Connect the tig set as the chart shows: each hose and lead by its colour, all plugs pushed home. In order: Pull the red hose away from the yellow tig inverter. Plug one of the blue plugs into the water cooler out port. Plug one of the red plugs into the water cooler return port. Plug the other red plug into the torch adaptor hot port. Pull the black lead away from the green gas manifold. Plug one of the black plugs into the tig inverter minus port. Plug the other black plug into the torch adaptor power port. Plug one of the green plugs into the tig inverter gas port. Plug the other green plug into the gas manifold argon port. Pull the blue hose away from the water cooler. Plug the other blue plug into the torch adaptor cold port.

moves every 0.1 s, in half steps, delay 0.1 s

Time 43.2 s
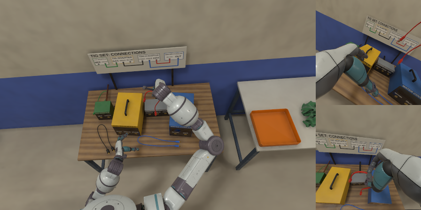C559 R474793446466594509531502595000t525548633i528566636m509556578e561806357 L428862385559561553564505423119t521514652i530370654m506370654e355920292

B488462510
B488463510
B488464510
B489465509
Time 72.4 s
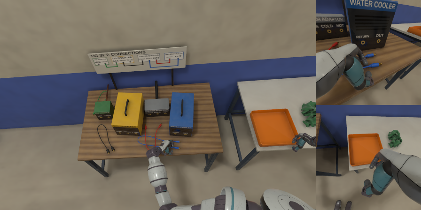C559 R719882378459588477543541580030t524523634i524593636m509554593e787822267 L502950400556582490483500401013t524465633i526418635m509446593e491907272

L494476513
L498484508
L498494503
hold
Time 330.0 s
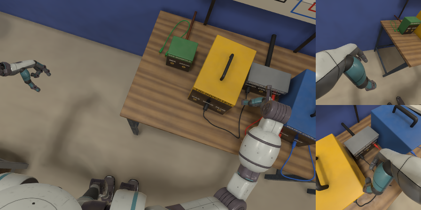C574 R621789336445579527583549526019t524531633i525586635m509555594e588779215 L363797361542583462471473408056t522494653i521390654m509445593e295778255

R419446519509462496500 L471498515514514503500
R413448526509462498500 L468494516514516501500
R409452527511464498500 L466492518514516501500
R408458525511464498500 L464494517512514500500
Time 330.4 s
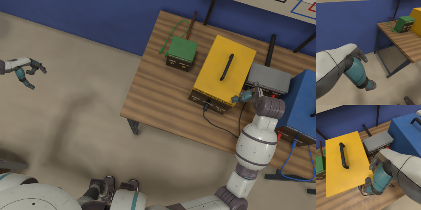C574 R604778339443580517575543550019t524531633i525586635m509555594e589778217 L356797364537587466461482410056t521494653i521390654m509445593e295777255

R407468516510464500500 L462498517511512498500
R406474510512464502500 L460502519511512498500
R405484504514464503500 L459506521509512496500
R407494496512464502500 L455510522507512495500
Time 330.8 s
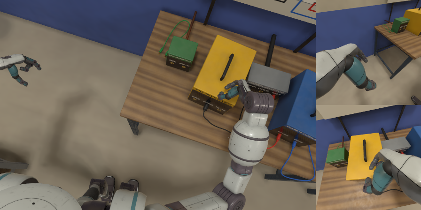C574 R584772342440580509560537571019t524531633i525586635m509555594e588779221 L348797368535589470452489413056t521494653i521390654m509445593e294776256

R406502490512464502500 L453516521505510495500
R405508483511462504500 L451518523505510497500
R405518477511462506500 L448522524505510497500
R408524472511464506500 L446522526503508494500
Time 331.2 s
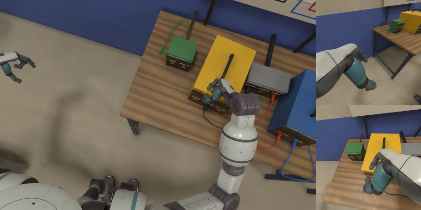C574 R565773339439579499539531587019t524531633i525586635m509555594e584784221 L338800373536589471445495417056t521494653i521390654m509445593e295776259

R408526470511466508500 L446524526501508494500
R414524473509466508500 L450524525501508494500
R423522477507470507500 L457522522501508496500
R437518479505474505500 L464520519500506498500
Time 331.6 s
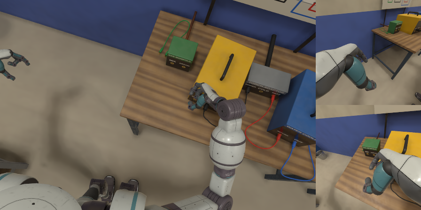C574 R546778332437577489515525595019t524531633i525586635m509555594e578791217 L327805378539587470440499420056t521494653i521390654m509445593e298775265

R450514484505480505500 L471512515500504498500
R466510487503486505500 L480508508
R483506493 L491504502
hold
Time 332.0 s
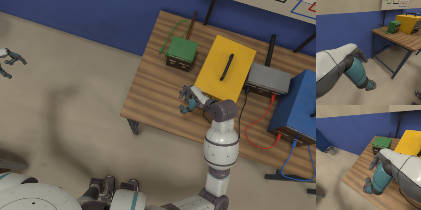C574 R537780329437576484503523597019t524531633i525586635m509555594e575795216 L322807381540586469438500421056t521494653i521390654m509445593e300774270

hold
hold
hold
hold
B502499496
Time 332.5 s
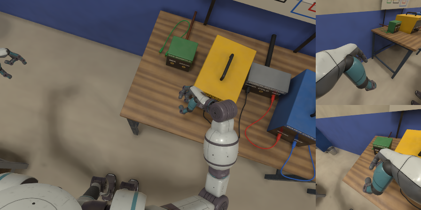C574 R537780329436575484502523597019t524531633i525586635m509555594e575795216 L322807381539587469438500421056t521494653i521390654m509445593e300774270

B506498487
L502500502500502500500 B511497474
B516496462
B521494452
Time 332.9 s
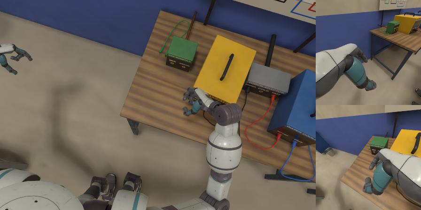C574 R543780326436576487507523597019t524531633i525586635m509555594e576795213 L332807389538587467434500425056t521494653i521390654m509445593e303774278

B525492443
B529491435
B531490429
B533489424
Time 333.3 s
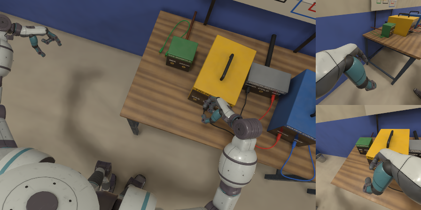C574 R568780317435576498524523594019t524531633i525586635m509555594e579795200 L370807416531587461422500438056t521494653i521390654m509445593e321774308

B534488421
B534488419
B534488420
B533488422
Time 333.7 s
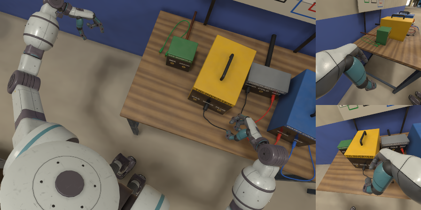C574 R597780297436575514545523586019t524531633i525586635m509555594e581795181 L427808439521586454409500458056t521494653i521390654m509445593e354774346

B532489426
B529491431
B526492439
B522493448
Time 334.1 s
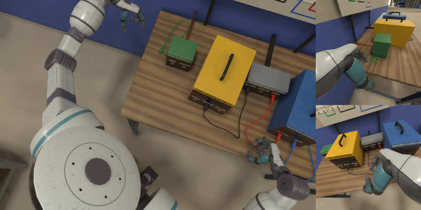C574 R619780274440575527562523575019t524531633i525586635m509555594e578795163 L483808449510587451402499478056t521494653i521390654m509445593e393774374

B518494458
B514496469
B509498480
hold
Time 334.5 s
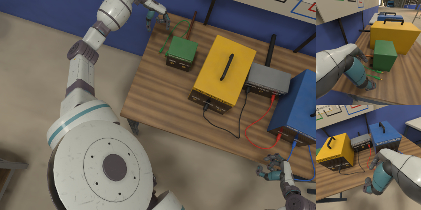C574 R629780259443575534570523567019t524531633i525586635m509555594e575795153 L514807448505587450401499490056t521494653i521390654m509445593e419774386

hold
hold
R498498500
hold
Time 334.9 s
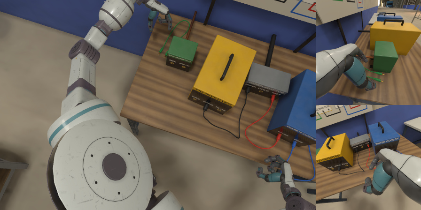C574 R628780259444576534571523567019t524531633i525586635m509555594e575795152 L514807448505587450401500490056t521494653i521390654m509445593e421774387

hold
hold
hold
L498500500
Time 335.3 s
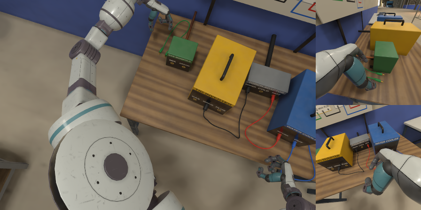C574 R629780259444575534571523567019t524531633i525586635m509555594e575795152 L515807448505587450401500490056t521494653i521390654m509445593e421774387

hold
hold
L497512495502510500500
L491524492506520501500
L488538487510528500500
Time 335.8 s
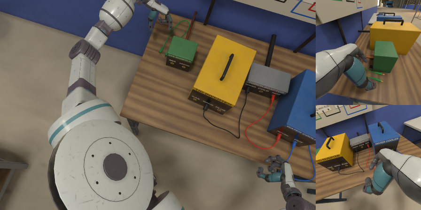C574 R629780259444575534571523567019t524531633i525586635m509555594e575795152 L515808448503587451400500492056t521494653i521390654m509445593e422774387

L487542485510532500500
L487548483511534498500
L487546485511534498500
L489548486510530500500
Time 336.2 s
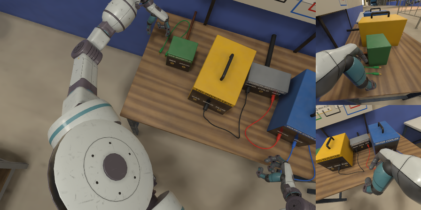C574 R629780259444575534571523567019t524531633i525586635m509555594e575795152 L511817445494590457401500515056t521494653i521390654m509445593e424774387

L493544486508526500500
L497544485506520499500
L501544486504516499500
L503544486504510499500
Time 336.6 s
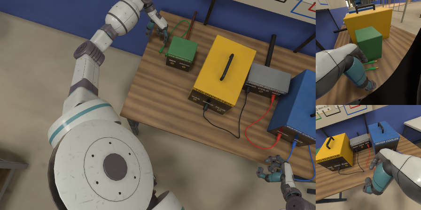C574 R629780259444575534571523567019t524531633i525586635m509555594e575795152 L510827443488593465406500533056t521494653i521390654m509445593e427776386

L504542489504508499500
L502534490
L501526494
L501524496500502500500
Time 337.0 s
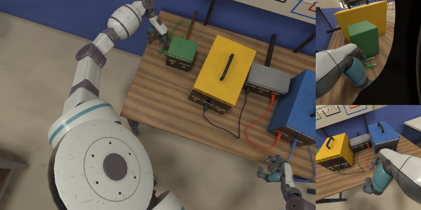C574 R629780259444575534571523567019t524531633i525586635m509555594e575795152 L510836440486594468408500539056t521494653i521390654m509445593e428779384

L500524498
L498524498
L494520501
L487512506502504500500
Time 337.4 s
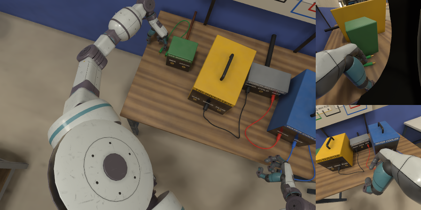C574 R629780259444575534571523567019t524531633i525586635m509555594e575795152 L510841440486594468408500540056t521494653i521390654m509445593e429780384

L480504510502506500500
L475500513500506500500
L475500513500506500500
L475500513500506500500
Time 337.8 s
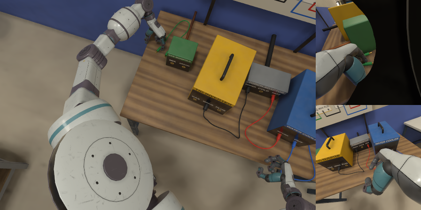C574 R629780259444575534571523567019t524531633i525586635m509555594e575795152 L506842441485594469410500543056t521494653i521390654m509445593e429779384

L477500512500506500500
L486500507
hold
hold
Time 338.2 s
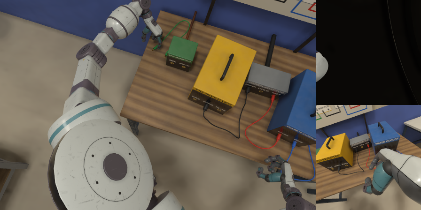C574 R629780259444575534571523567019t524531633i525586635m509555594e575795152 L502842444484594470411500546056t521494653i521390654m509445593e429778385

hold
L507498497500504502500t500497500i500504500
L511496494498510502500t500494500i500507498
L516496493498512502500t500492496i500510492
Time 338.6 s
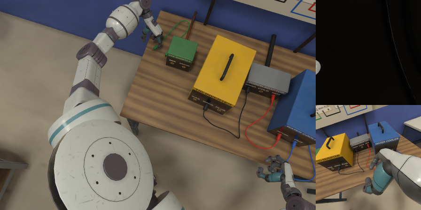C574 R629780259444575534571523567019t524531633i525586635m509555594e575795152 L502842444484594470412500547056t521494653i521390654m509445593e430778385

L518498491498512502500t501490489i502510487
L518498491498512502500t502490484i503509484
L518496493498512502500t502493487i503509489
L514498493498512502500t501493490i502509494
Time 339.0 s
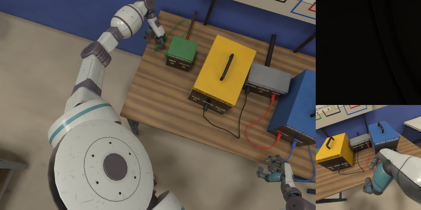C574 R629780259444575534571523567019t524531633i525586635m509555594e575795152 L505841442480593470416500555035t523481643i524405641m509445593e435777387

L512500492498512502500t500492495i501510499
L509500494497512504500t500490497i500505500
L507502495497512504500t500492499i500505500
L507504495497512504500t500494500
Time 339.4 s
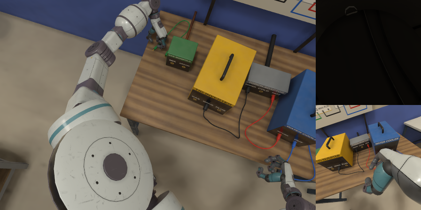C574 R628780259444576534571523567019t524531633i525586635m509555594e575795152 L507841440476592470422500562020t524471633i525416635m509445593e441776388

L505506495497512504500t500499500
L505504497497512504500t500499500i500501500
L503506496497510504500t500498500
L502508498t501499499i501503499m500500499
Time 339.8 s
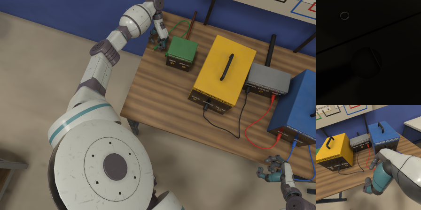C574 R629780259444575534571523567019t524531633i525586635m509555594e575795152 L508842440471591470427500569014t524466633i526419635m509445593e446775389

L500510500t501500500i500501500m499500500
L500510500t500499500i500499500
L500510500
L500510500t500499500
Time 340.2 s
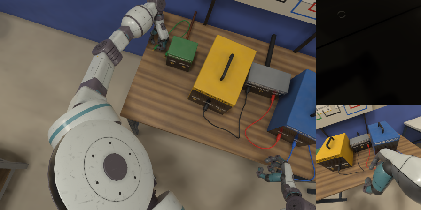C574 R629780259444575534571523567019t524531633i525586635m509555594e575795152 L509844439470591470429500570012t525465633i526421635m508445593e449775389

L500508500m501500500
hold
L500502500
hold
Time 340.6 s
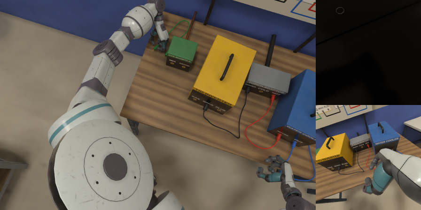C574 R629780259444575534571523567019t524531633i525586635m509555594e575795152 L509846439470591470429499570011t524464633i526419635m509445593e449775388

hold
hold
L500504500
L500508500
L502510500
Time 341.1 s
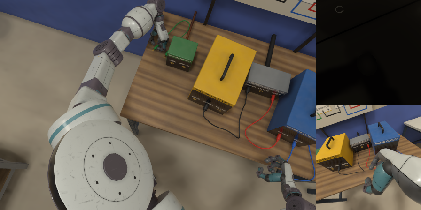C574 R629780259444575534571523567019t524531633i525586635m509555594e575795152 L509846439470591470429499570011t524464633i526419635m509445593e449775388

L502510500
L500510500
L500510500
L500500500
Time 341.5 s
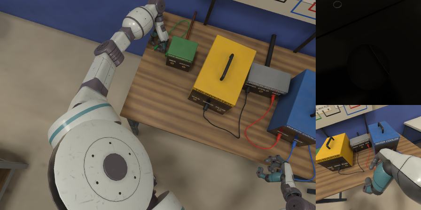C574 R629780259444575534571523567019t524531633i525586635m509555594e575795152 L509848439470591470429499570011t525464633i526419635m509445593e451775388

Lt499501501
hold
hold
hold
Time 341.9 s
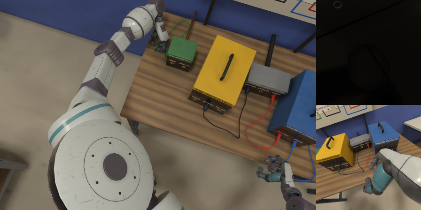C574 R629780259444575534571523567019t524531633i525586635m509555594e575795152 L509848439470591470429499570011t525464633i526419635m509445593e451775388

hold
Lt499499500i500501500
Lt499496500i500504500
hold
Lt500497500i500504500
Li500504500
Lt500498500i500504500
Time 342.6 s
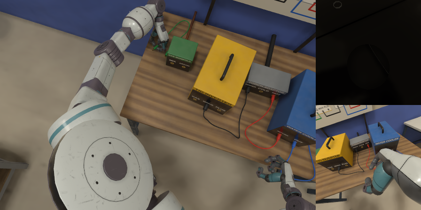C574 R629780259444575534571523567019t524531633i525586635m509555594e575795152 L509848439470591470429499570006t524460633i526423635m509445593e451775388

Lt500498500i500504500
Lt500497500i501505500
Lt500501500i500501500
Lt500499499i500501499m500500499
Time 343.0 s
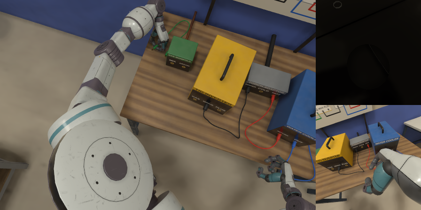C574 R629780259444575534571523567019t524531633i525586635m509555594e575795152 L509848439470591470429499570002t524459633i527427635m509445593e451775388

L500502500t501496498i501504497m500501496
L500502500t501494498i501505497
L500502500m500500496
Lt500496499i500504499m500500496
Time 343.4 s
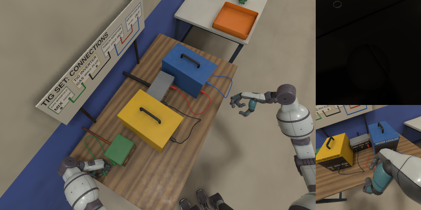C566 R617734345456575451448523582019t524531633i525586635m509555594e711748273 L417801261524591465418499443001t525458632i527428634m509446590e457729194

L500504500t500498500i500502500m500500496
Li500503499m500500496
Lt500497499m500500496
L500502500t500496499i501504498m500500496
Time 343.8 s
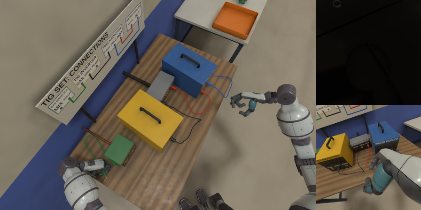C566 R617734345456575451448523582019t524531633i525586635m509555594e711748273 L417801261524591465418499443001t525458632i527428635m509446585e457729195

Lt500495499i501505498m500500496
Lt500494498m500499497
Li501506497
Lt500494498m500499499
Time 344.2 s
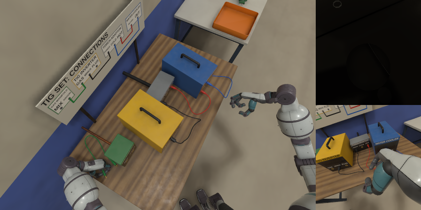C566 R617734345456575451448523582019t524531633i525586635m509555594e711748273 L417801261524591465418499443000t525458632i527428635m509445580e457729194

hold
L500496500t501492497i502508496
L500472500t502486494i503514493m500500501
L498444500t502483492i503516491
L498414500t501488494i501512494m500500499e474470462
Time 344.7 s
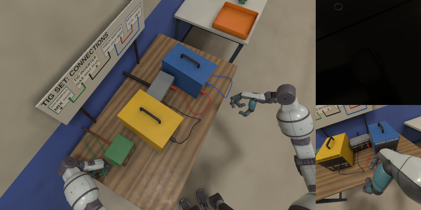C566 R617734345456575451448523582019t524531633i525586635m509555594e711748273 L417799261524591465418499443000t524457633i528429635m509445579e456729193

L498400498502498500500t501491496i500509496m500499498e460450450
L496396498502494500500t502489495i501510495e457438442
L498400496504492500500t503487493i503512493e464450446
L498406496504488500500t503485493i503514492m500500501e476464450
